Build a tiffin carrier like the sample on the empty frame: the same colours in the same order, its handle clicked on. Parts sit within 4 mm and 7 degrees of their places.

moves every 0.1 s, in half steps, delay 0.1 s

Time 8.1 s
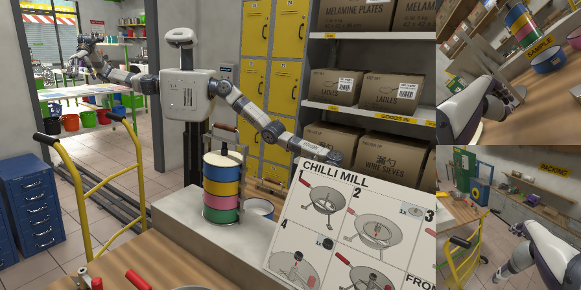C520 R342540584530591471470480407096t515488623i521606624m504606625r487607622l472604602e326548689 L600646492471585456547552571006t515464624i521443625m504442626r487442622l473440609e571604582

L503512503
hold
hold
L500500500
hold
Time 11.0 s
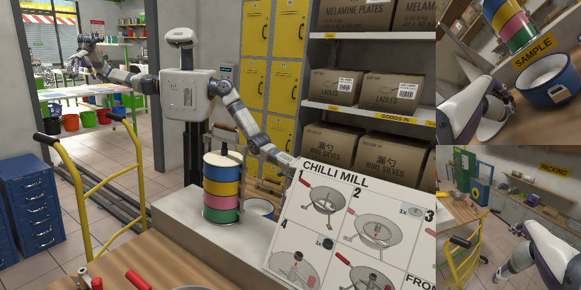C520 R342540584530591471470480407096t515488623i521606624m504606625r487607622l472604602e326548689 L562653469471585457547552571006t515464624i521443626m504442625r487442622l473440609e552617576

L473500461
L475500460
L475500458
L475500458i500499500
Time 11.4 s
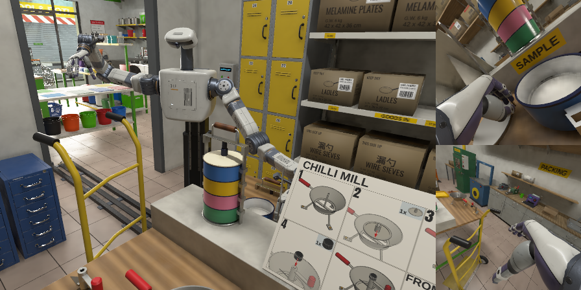C520 R342540584530591471470480407096t515488623i521606624m504606625r487607622l472604602e326548689 L557653462471585457547552571006t515464624i521443626m504442625r487442622l473440609e549615570

L478500462
L485500477
L494500491
hold
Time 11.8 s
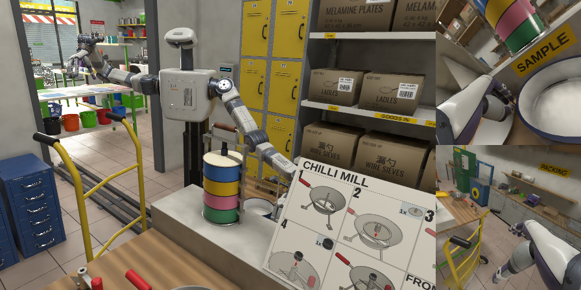C520 R342540584530591471470480407096t515488623i521606624m504606625r487607622l472604602e327548689 L553653456471585457547552571006t515464624i521443625m504442625r487442622l473440609e546609563

hold
hold
L506472507t500512500i501486499m501491499r500488500l500489500
L512444516i501483499m501489499
L514430526i500484499m501486500l500490500
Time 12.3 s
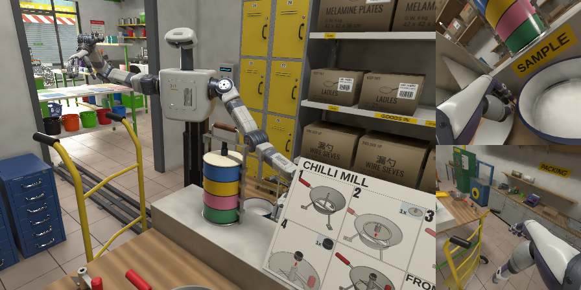C520 R342540584530591471470480407096t515488623i521606624m504606625r487607622l472604602e327548689 L554650456471585457547552571018t515469624i522436625m504438625r487436622l472434610e548612566

L512434536i499492500m500494501
L504446556505502497500i499502501m499499501
L494460577512504491500i500505501
L488472595516504488500i500505500
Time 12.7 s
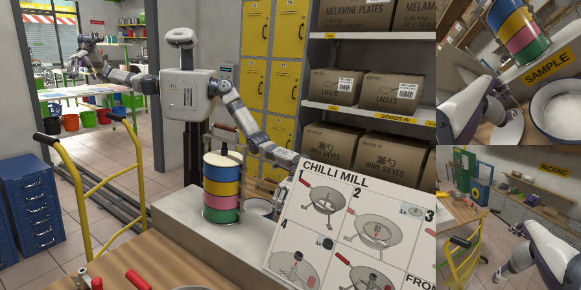C520 R342540584530591471470480407096t515488623i521606624m504606625r487607622l472604602e326548689 L555638466473587459549549572033t515476624i521427625m504430626r487430622l472428610e553618578

L487476603516504490500i500503500
L487480609516504490500
L490482606518504490500
L492486606518506488500
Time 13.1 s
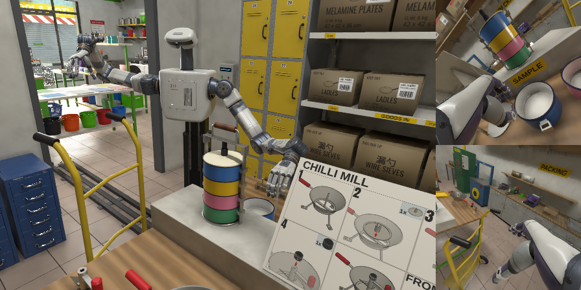C520 R342540584530591471470480407096t515488623i521606624m504606625r487607622l472604602e326548689 L553633488479593469554537576030t515476624i521431625m504430626r487430622l472428610e560622596

L494488606516506488500
L497490609516504490500
L502492606518504490500
L514496603518506490500
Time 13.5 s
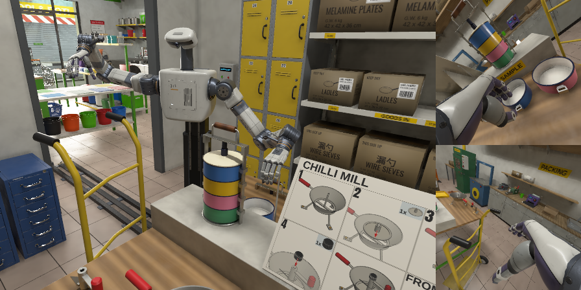C520 R342540584530591471470480407096t515488623i521606624m504606625r487607622l472604602e326548689 L552630510487597481558523578030t515476624i521431625m504430626r487430622l472428610e565622612

L526502593516506490500
L541512567513504493500
L547518537509502494500
L536516515
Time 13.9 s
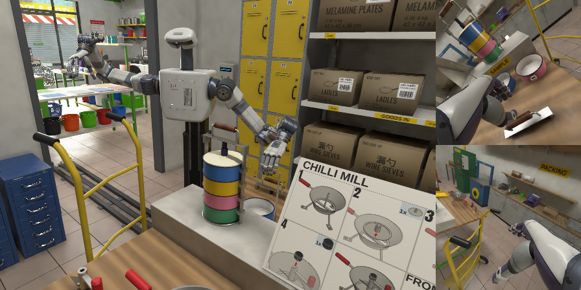C520 R342540584530591471470480407096t515488623i521606624m504606625r487607622l472604602e327548689 L559631527493599490562512578030t515476624i521431625m504430626r487430622l472428610e568620621

hold
hold
hold
L500520500t500506500i500494500m500494500r500494500l500494500
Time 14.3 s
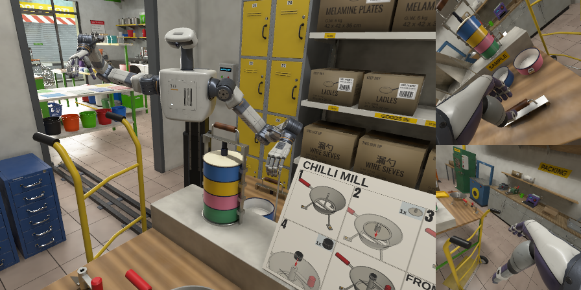C520 R342540584530591471470480407096t515488623i521606624m504606625r487607622l472604602e327548689 L562633528494599492562510578030t515476624i521431625m504430626r487430622l472428610e568620622

L500540498t500507500i500493500m500493500r500493500l500493500
L500550498
L498546500
L498530500
